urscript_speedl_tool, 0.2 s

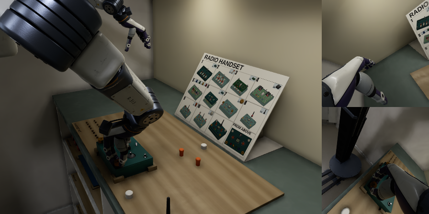R -124 442 644, 0 100 0, -72 0 70, 14, tips 14 32 124, 24 61 125, 6 62 125, -10 42 57, -22 41 52. L -108 240 1270, 0 100 0, -82 0 -57, 96, tips 15 12 123, 21 -106 124, 4 -106 125, -13 -106 122, -28 -104 102. Base. Camera 509, 0 39 92, 100 0 0

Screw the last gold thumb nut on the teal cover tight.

speedl(in_tool([0.000, 0.000, 0.000, 0.00, 0.00, 0.00]), a=5) # right
rq_move(254) # right
set_thumb([0.000, 0.000, 0.000]) # right
set_index([0.000, 0.000, 0.000]) # right
set_middle([0.000, 0.000, 0.000]) # right
set_ring([0.000, 0.000, 0.000]) # right
set_little([0.000, 0.000, 0.000]) # right
speedl(in_tool([0.000, 0.000, 0.000, 0.00, 0.00, 0.00]), a=5) # left
rq_move(0) # left
set_thumb([0.000, 0.000, 0.000]) # left
set_index([0.000, 0.000, 0.000]) # left
set_middle([0.000, 0.000, 0.000]) # left
set_ring([0.000, 0.000, 0.000]) # left
set_little([0.000, 0.000, 0.000]) # left
set_base([0.000, 0.000, 0.00])
